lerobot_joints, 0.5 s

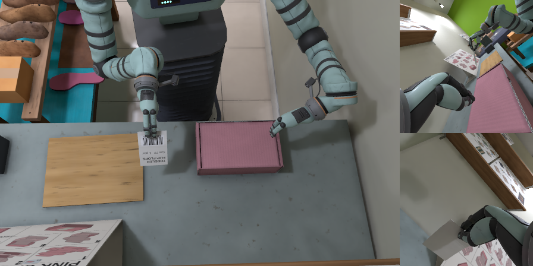R joints 18 10 -26 137 -15 -85 59, 479 -154 202, 77 -13 -63, 62 -10 78, 0, tips 13 34 103, 19 41 104, 4 43 104. L joints 39 38 -4 93 121 -95 -17, 522 182 153, 11 -41 -91, -25 87 -42, 0, tips 11 -40 103, 18 -39 104, 4 -40 104. Torso joints 263. Base. Camera 771 -115 981, -32 10 -94, 20 98 4
{"right_j1.pos": 18.4, "right_j2.pos": 10.4, "right_j3.pos": -25.7, "right_j4.pos": 137.2, "right_j5.pos": -14.7, "right_j6.pos": -85.1, "right_j7.pos": 58.7, "right_grip.pos": 0, "right_thumb_x.pos": 13.1, "right_thumb_y.pos": 34.0, "right_thumb_z.pos": 103.5, "right_index_x.pos": 18.8, "right_index_y.pos": 41.1, "right_index_z.pos": 104.4, "right_middle_x.pos": 3.9, "right_middle_y.pos": 43.1, "right_middle_z.pos": 103.9, "left_j1.pos": 39.4, "left_j2.pos": 38.5, "left_j3.pos": -3.7, "left_j4.pos": 92.5, "left_j5.pos": 121.1, "left_j6.pos": -95.1, "left_j7.pos": -17.4, "left_grip.pos": 0, "left_thumb_x.pos": 11.3, "left_thumb_y.pos": -39.5, "left_thumb_z.pos": 102.7, "left_index_x.pos": 17.8, "left_index_y.pos": -38.6, "left_index_z.pos": 104.2, "left_middle_x.pos": 4.2, "left_middle_y.pos": -39.6, "left_middle_z.pos": 104.2, "t1.pos": 263.4, "forward.pos": 0.0, "left.pos": 0.0, "turn_left.pos": 0.0}

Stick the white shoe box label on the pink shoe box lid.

{"right_j1.pos": 29.7, "right_j2.pos": 3.6, "right_j3.pos": -41.3, "right_j4.pos": 125.8, "right_j5.pos": -21.5, "right_j6.pos": -99.3, "right_j7.pos": 72.6, "right_grip.pos": 0, "right_thumb_x.pos": 14.7, "right_thumb_y.pos": 48.9, "right_thumb_z.pos": 97.2, "right_index_x.pos": 16.6, "right_index_y.pos": 31.0, "right_index_z.pos": 99.4, "right_middle_x.pos": 4.0, "right_middle_y.pos": 37.2, "right_middle_z.pos": 100.9, "left_j1.pos": 39.4, "left_j2.pos": 38.5, "left_j3.pos": -3.7, "left_j4.pos": 92.5, "left_j5.pos": 121.1, "left_j6.pos": -95.1, "left_j7.pos": -17.4, "left_grip.pos": 0, "left_thumb_x.pos": 16.5, "left_thumb_y.pos": -62.2, "left_thumb_z.pos": 90.0, "left_index_x.pos": 15.8, "left_index_y.pos": -22.1, "left_index_z.pos": 95.3, "left_middle_x.pos": 4.4, "left_middle_y.pos": -32.5, "left_middle_z.pos": 99.9, "t1.pos": 263.2, "forward.pos": 0.1, "left.pos": 0.0, "turn_left.pos": 0.0}
